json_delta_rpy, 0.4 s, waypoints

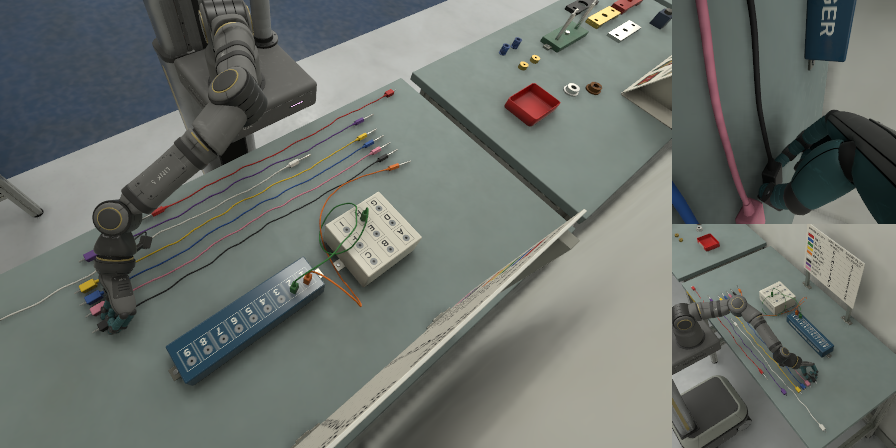R 445 -523 10, -1 -70 -71, 100 -1 0, 11, tips 12 22 104, 12 56 106, 6 37 62. Base. Camera 804 -329 747, -33 36 -87, 62 78 10

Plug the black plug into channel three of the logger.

{"arm": {"position": {"x": 1.6, "y": -1.2, "z": -2.0}, "rotation": {"roll": 0.1, "pitch": 0.1, "yaw": 0.0}, "grip": 0.00, "thumb": {"thumb_x": 1.4, "thumb_y": 11.9, "thumb_z": -2.6}, "index": {"index_x": 1.9, "index_y": -12.7, "index_z": -3.4}, "middle": {"middle_x": 0.0, "middle_y": 0.0, "middle_z": -3.0}}, "base": {"forward": 0.0, "left": -0.2, "turn_left": 0.0}}
